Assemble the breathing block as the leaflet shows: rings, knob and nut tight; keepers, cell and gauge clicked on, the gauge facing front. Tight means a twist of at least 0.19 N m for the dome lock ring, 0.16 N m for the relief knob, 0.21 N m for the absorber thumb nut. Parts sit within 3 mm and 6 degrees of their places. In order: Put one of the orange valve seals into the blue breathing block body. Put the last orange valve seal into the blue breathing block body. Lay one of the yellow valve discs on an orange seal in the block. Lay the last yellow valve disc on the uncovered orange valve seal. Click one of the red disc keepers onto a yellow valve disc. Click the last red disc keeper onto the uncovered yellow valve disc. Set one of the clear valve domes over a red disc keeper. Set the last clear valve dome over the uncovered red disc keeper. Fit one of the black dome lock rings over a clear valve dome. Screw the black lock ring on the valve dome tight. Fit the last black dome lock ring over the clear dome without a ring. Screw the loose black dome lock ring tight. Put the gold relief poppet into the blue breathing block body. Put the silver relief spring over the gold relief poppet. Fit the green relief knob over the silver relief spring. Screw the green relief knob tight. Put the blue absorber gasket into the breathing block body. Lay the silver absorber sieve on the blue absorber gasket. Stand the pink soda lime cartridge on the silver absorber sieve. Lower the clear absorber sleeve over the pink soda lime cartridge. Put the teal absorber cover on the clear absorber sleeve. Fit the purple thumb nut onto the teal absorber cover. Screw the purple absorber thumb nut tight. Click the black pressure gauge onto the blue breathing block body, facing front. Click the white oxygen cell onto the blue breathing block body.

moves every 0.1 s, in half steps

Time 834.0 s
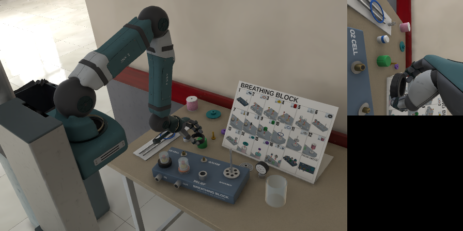C533 R502713536562579496514494599051t516515625i521582625m504579625e478583519

R459496435500506500500
R459498435500506500500
R459500435500506500500
R459502435498506500500
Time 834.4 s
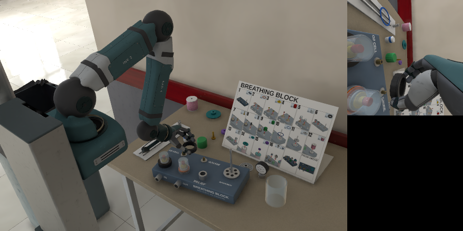C533 R493712522561579493519494598051t516514625i521582625m504579625e481586517

R463502442498506500500
R469504451500506500500
R479508466
R487510478500502500500
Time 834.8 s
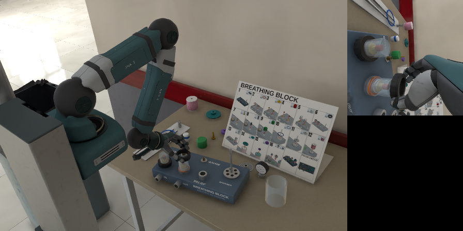C533 R487713513561579491522494597051t516514625i521582625m504579625e484593516

R496508489500502500500
hold
hold
hold
R500502500498498498500
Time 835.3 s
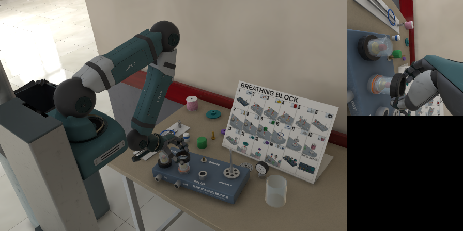C533 R487714512561579491523494597051t516514625i521582625m504579625e485595516

R498504498499496494500
R496506497499496494500
R498508498499496494500
R500510498
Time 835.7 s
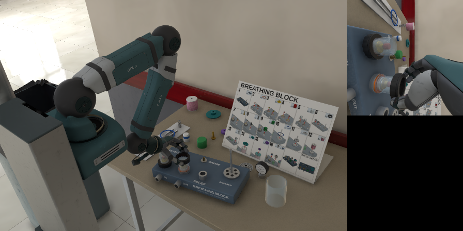C533 R486716512565576492520494598051t516514625i521582625m504579625e485599516

R500510500
R500510500
R500506500
R500502500
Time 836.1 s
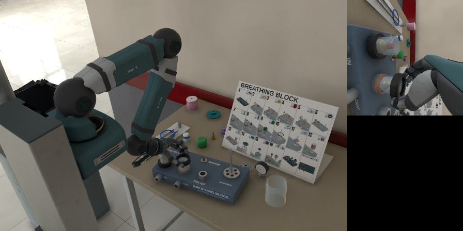C533 R486717512565576492520494598051t516514625i521582625m504579625e486601516

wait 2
R500502500
R498504500
R498504500
R500506502
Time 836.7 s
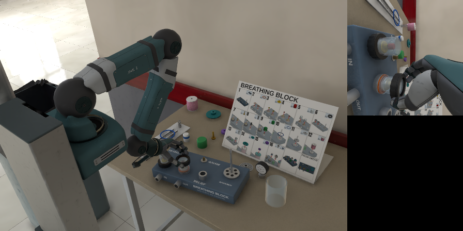C533 R486718512565576492519494598051t516514625i521582625m504579625e486602517

R500508500
R500510500
R500510500
R500510500
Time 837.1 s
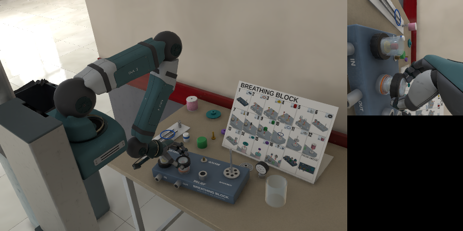C533 R486720512565576492519494598051t516514625i521582625m504579625e486604517

R500512500
R500512500
R500512500
R500510500
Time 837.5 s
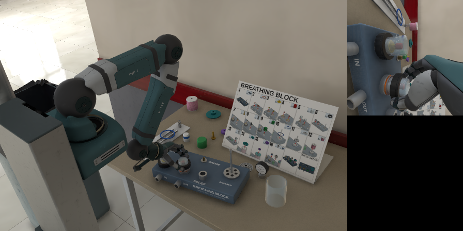C533 R486723512565576492519494598051t516514625i521582625m504579625e486607517

R500512500
R500512500
R498510500
R500508500
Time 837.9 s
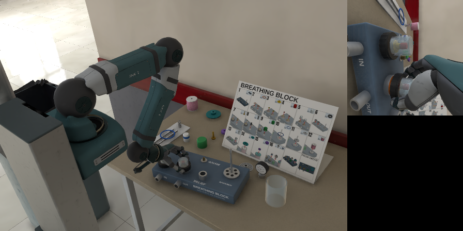C533 R486725512565576492519494598051t516514625i521582625m504579625e486609517

R500508500
R500506500
R500506500
hold
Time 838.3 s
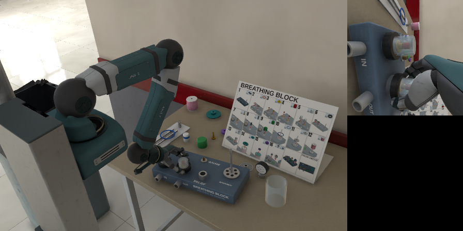C533 R486727512565576492519494598051t516515625i521582625m504579625e486611517

R500504500
R500500500
hold
hold
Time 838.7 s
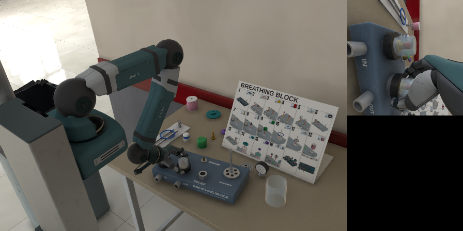C533 R486727512565576492519494598051t516515624i521582625m504579625e486611517

Rt499504499i500497500
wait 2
R502500500501504508500
R502500500503510517500t500505500i499496500
R504500499505516521500
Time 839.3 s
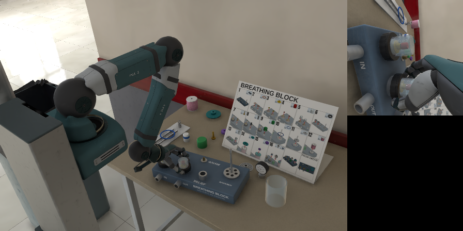C533 R486727512558581490525494597051t515515624i521582625m504579625e486608517

R506498499506520525500
R506498499508522526500
R506500499508522526500
R506500499508524524500
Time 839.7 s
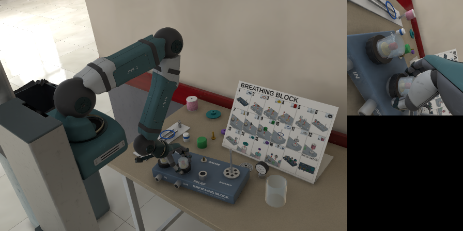C533 R487727512541590487541495591051t515515624i521582625m504580625e487600515

R506500499508524524500
R506500499509526522500t502505500
R504500499511526520500
R504500499511526518500
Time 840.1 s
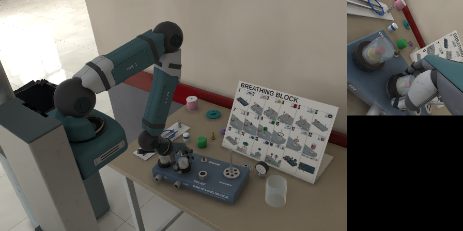C533 R487727512525596487556496583051t515515624i521582625m504579625e487594512

R505500497511526518500
R505500497512528516500
R505500497514528516500
R505502497514528514500
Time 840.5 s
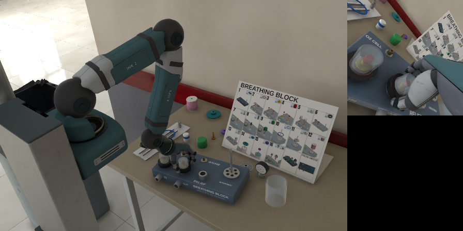C533 R487727511509599493574498568051t515515625i521582625m504579625e488592510

R505502497514528514500
R503502496514528512500
R503502496515528510500
R503502496517528511500
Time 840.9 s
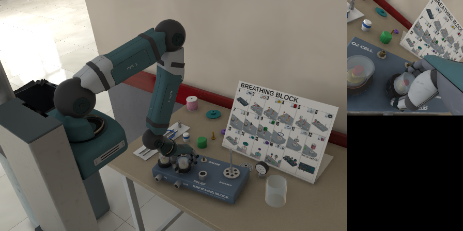C533 R487727511499600503586499551051t515514625i521582625m504579625e490592508

R503502496517528511500
R503502496517528509500i500497500
R501502496517528509500
R501502496519528507500
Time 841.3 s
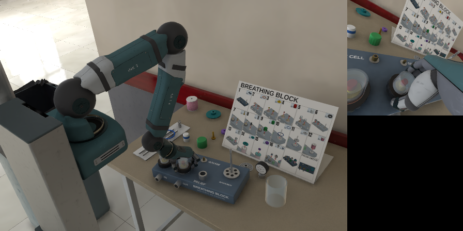C533 R487727511494599515594500534051t515514625i521582625m504579625e491593506

R501502496519528507500
R501502496519528507500
R501502496519526505500
R501502496518522503500
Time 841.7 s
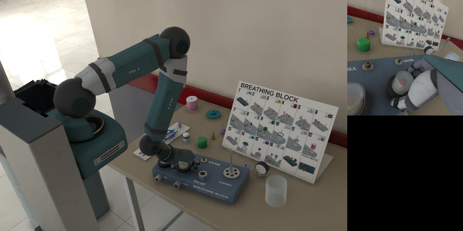C533 R487727511495595532599502513051t515514625i521581626m504579625e492597505

R501502496514518502500t502505499
R500502498508510501500
hold
Rt502506500
Rt502507500
Rt501505500
R502500500t500502500i500499500
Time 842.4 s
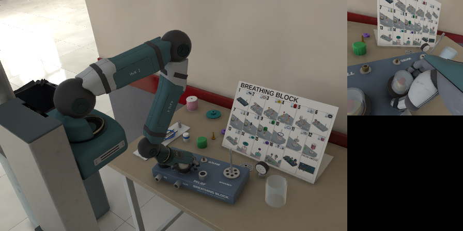C533 R487727510496593537600502507051t515514624i521581626m504579625e493600505

Rt500499500i500501500m500501500
Rt500497500i500504500m500504500
Rt500495500i500506500m500506500
Rt501492500i500506500m500508500
Rt501494500i500503500
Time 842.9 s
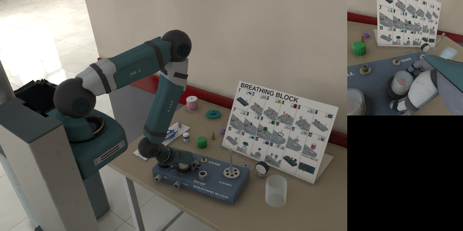C533 R487727511496593537600502507062t514509624i521587626m504584625e493599505

Rt501497500
R500500500498498500500
R500498502490488498500
R502496502482478497500
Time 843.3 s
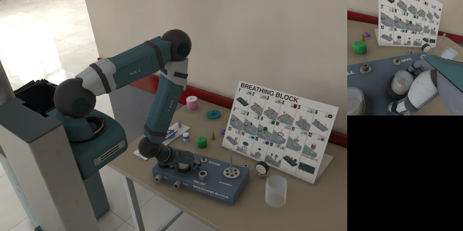C533 R487727511495594534599502510067t515505624i521587626m504588625e493598505

R501496504475468494500
R501498506471460491500
R501498508472458488500
R499498506474458488500
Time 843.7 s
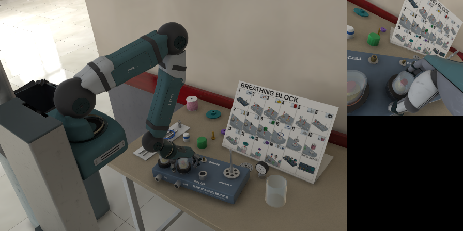C533 R487727511495599514593499536067t515505624i521587626m504588625e491593506

R499498506474458486500
R499498506476456484500
R497498506477456480500
R495500505479458479500
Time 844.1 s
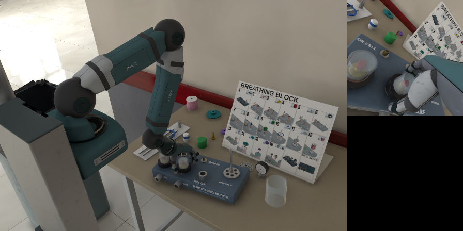C533 R487727511505600497579498561067t515505624i521587626m504588625e489592509

R495502505481458477500
R493502503482460475500
R493500503482460473500
R493500503482462471500
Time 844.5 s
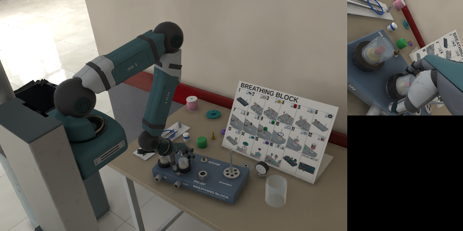C533 R487727512528595487553496585067t515505624i521587626m504588625e487595512

R492502501485464467500
R492502501487466466500
R494502499491472468500
R496502499494480475500
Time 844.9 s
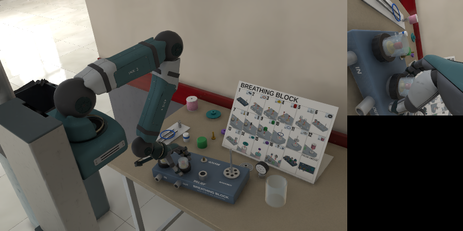C533 R486727512553584488529495595067t515505624i521587626m504588625e487604516

R498502500496488485500
R498502500499496494500
hold
R500500500
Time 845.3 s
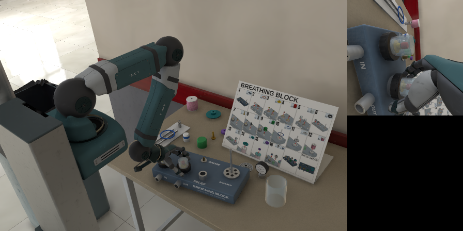C533 R486727512559580490524494597067t515505624i521587626m504588625e486608517

Rt500505500i500496500m500495500
R500502502
R499502504500500502500t500505500i500496500m500495500
R499502504t500504500i500496500m500495500
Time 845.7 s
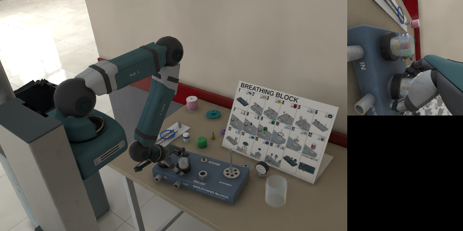C533 R486727512559580490524494597060t515509624i521584626m504584625e486608517

R500500500500502502500t500504500i500496500
R500500500503506509500t500502500i500499500m500499500
R502498500504512515500t500506500i500497500m500499500
R504498501507518521500t500508499i500495499
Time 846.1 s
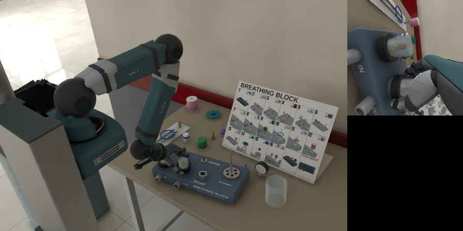C533 R486727512554584489528494596054t515512625i521581626m504581625e486605516

R506498501508522526500
R506498499508524526500t501509499i500493499m500496499
R506498499508524524500t502510499
R504498499509524522500
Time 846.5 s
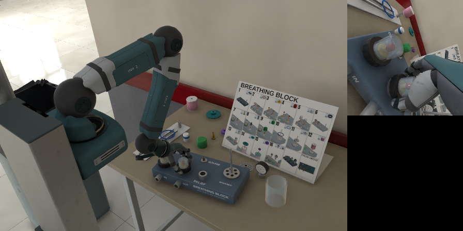C533 R487727512538592487543495590051t514514624i522580625m504579625e487598514

R504498499511526520500t503508500i499494500m500498500
R504498499511526520500i499495500
R504498499511528518500t503507500i499496500
R504500499513528518500t502506500m500499501
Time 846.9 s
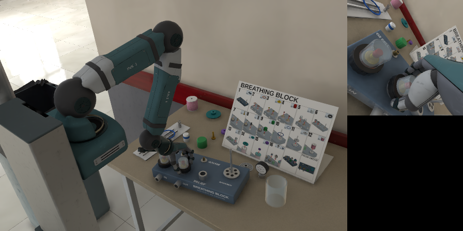C533 R487727512521597488560497580051t515513625i521580625m504578625e488594512

R504500499514528516500t502505500i500497500
R505500497514528516500t502504500
R503502496514528514500i500498500m500500499
R503502496514528512500t502503500
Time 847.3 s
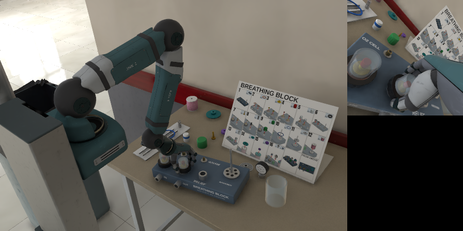C533 R487727512506600496577498563051t515513625i521580625m504578626e489592509

R503502496514528512500
R503500496513524510500t502506499i500496499
R503500496511520508500t502509499i500495499m500498500
Rt502510499i500494499
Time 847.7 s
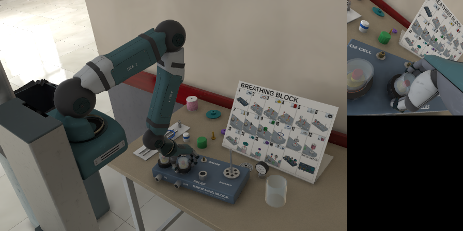C533 R487728512498600505587499548051t515513624i521580625m504578625e490592508

Ri499495500
R500500500t502508499
Rt502506500i499496500m500499500
Rt502504500i500497500
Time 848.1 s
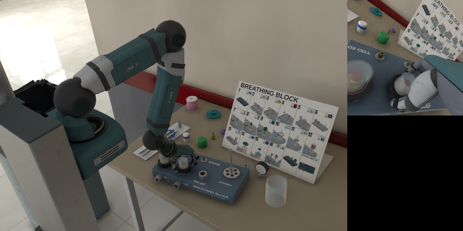C533 R487728512498600506588499547051t515513624i521580625m504578625e490592508

R499500504494488497500t501501500i500499500m500499500
R496500510489478494500t500499500i500501500m500501500
R500500516490482496500t500497500i500503500m500504500
R503500519496490499500t500497500i500504500m500504500
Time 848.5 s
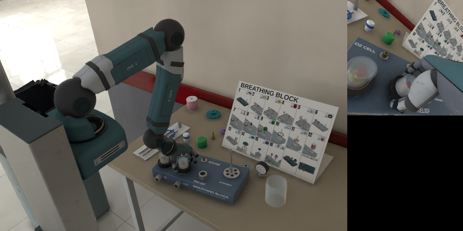C533 R487728513500600500583500556055t515510624i521581625m504579625e488591509

R503500523500494500500
R498498524500494500500
R498498526500494500500
R496500524500494500500t501504500
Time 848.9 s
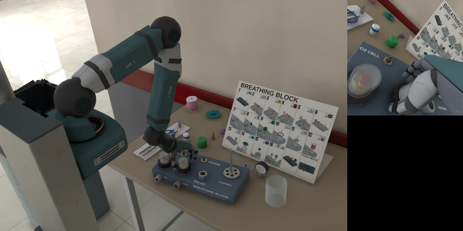C533 R486728517500600500580500560063t514505624i521584625m504582625e486590512

R484500512500494500500t501505500
R468500495500494500500t501506500
R458500485m500502500
R462500484500496500500t500501500
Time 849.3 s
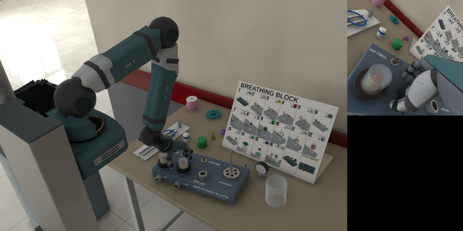C533 R481727517500600500577500564058t516510624i521584625m504582625e484592515

R485500490500500500500t500499500
R509502491500504500500
R520502489500508500500
R521500485500508500500m500497500
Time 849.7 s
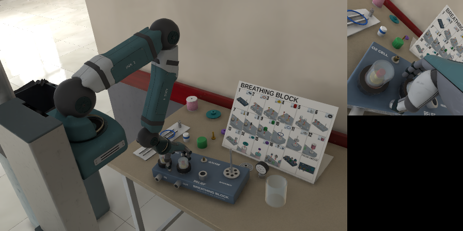C533 R481728516500600500578500562061t515510624i521584625m505587625e485593514

R519500481500510500500m499496500
R518500478500510500500m499495500
R518500474500510502500m499494500
R519500471500512502500
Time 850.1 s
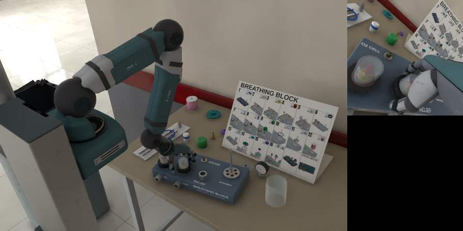C533 R485728512500600500582500557061t515509624i521586625m504586626e488592510

R513500470500512500500m500494499
R507500471500510500500i500497500
R500500472500508500500i500496500m500501500
R500500474500508500500i500495500m500503500
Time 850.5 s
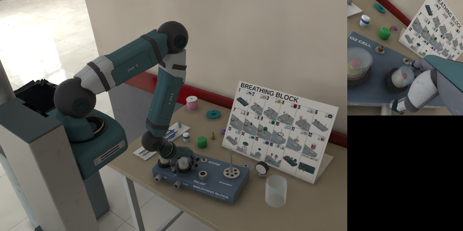C533 R487728507500600501586500551060t515509624i521588625m504581625e492593505

R510500489i500494500
R523500510500500500500i500493500m500502500
R533500523i500495500
R531500525500496500500i499500500
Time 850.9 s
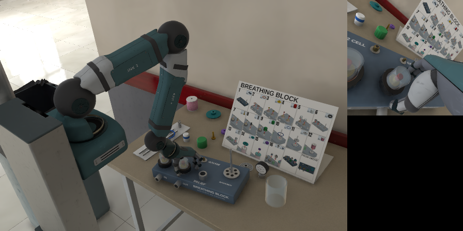C533 R491728508500600501587500550058t515509624i521582625m504584625e492591504

R511500518i500502500
R494500513500494500500i500503500
R484500514500492500500t502504500
R481500517500492500500t503505500
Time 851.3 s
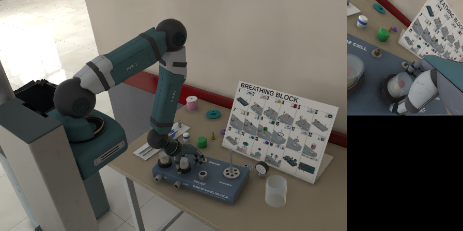C533 R490728511500600500584500554063t513506624i521584625m504584625e490591506

R485500520500492500500
R487500520500492500500t504506501
R490500523500492500500
R494500525502494500500t504507501
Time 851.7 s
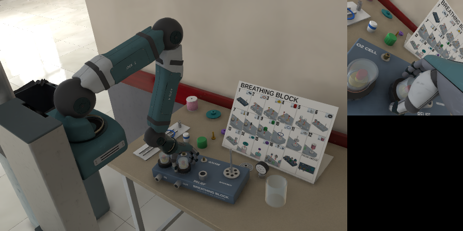C533 R487728515500600499581501559063t514506624i521584625m504584625e487591511

R498500526502494500500t504508500
R498500524500494500500
R484500512500494500500t501508500
R468500497500494500500t499507500
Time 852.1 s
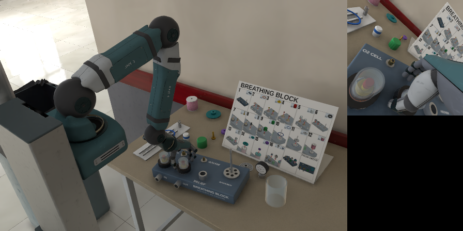C533 R486728519500600500579501562060t518509624i521584625m504584625e485591514

R458500485t498502500
R462500484502496500500t498497500
R484500487500500500500t498496500
R509500491500504500500t498496500
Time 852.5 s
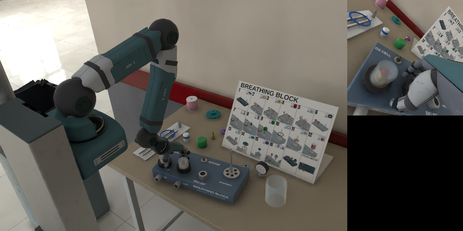C533 R479728516500600500577500564058t516512625i521584625m504587625e484593516

R520500491500508500500
R521500485500508500500m499496500
R519500481500510500500
R515500480500510500500m499495500
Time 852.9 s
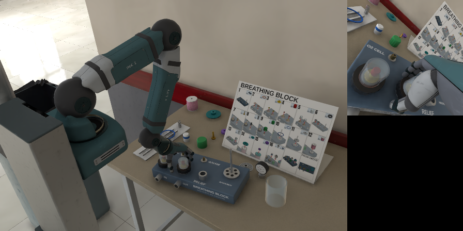C533 R483728514500600500580500560061t515510625i521584625m505588625e487593512

R508500485m499494500
R504500490m499493500
Rm499492499
Ri500498500
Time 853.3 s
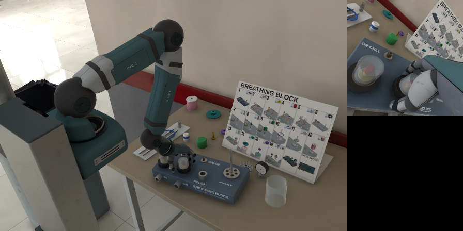C533 R484728513500600500582500558062t515510625i521586625m504587626e488593511

Rm500492499
hold
R499500494m500492499
R506500487500504502500m500491499
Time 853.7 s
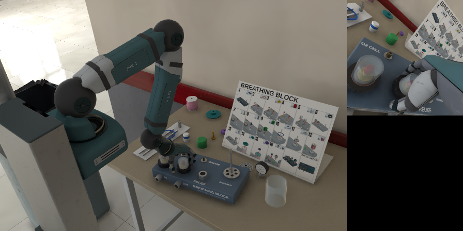C533 R484728513500600500582500558061t515509625i521585625m504586626e488593510

R512500478500510502500i500497501
R511500471500510500500
R507500469500510500500m501494499
R501502470500510500500i499495500
